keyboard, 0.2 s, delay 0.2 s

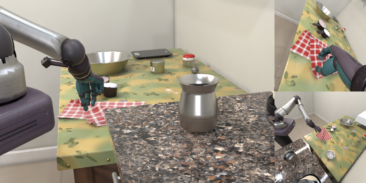R -184 421 1135, 1 100 2, 24 -2 97, 28, tips 15 26 124, 24 68 126, 7 68 125, -10 40 66, -22 40 59. Camera 483, -1 32 95, 100 5 0

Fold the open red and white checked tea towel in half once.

> d2 f1 s6 e1
